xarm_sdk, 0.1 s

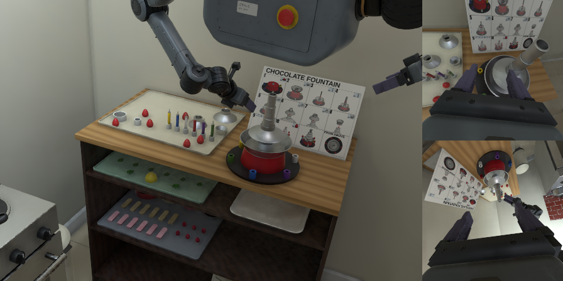R 377 -182 429, 7 76 -64, -100 9 0, 94. L 329 252 239, 77 -8 -63, -10 -100 0, 66. Base. Camera -896 -429 861, 73 48 -49, 58 -81 7
right.set_servo_cartesian([376.6, -182.2, 429.3, -179.6, 50.0, -94.7])
right.set_gripper_position(850)
left.set_servo_cartesian([329.1, 252.2, 238.9, 179.6, -50.9, -5.3])
left.set_gripper_position(592)
base.move(0.0, 0.0, 0.0)

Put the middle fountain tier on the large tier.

right.set_servo_cartesian([376.5, -182.1, 429.2, -179.6, 50.0, -94.7])
left.set_servo_cartesian([332.8, 292.6, 249.5, 179.8, -50.7, 1.6])
base.move(0.1, 0.0, 0.0)
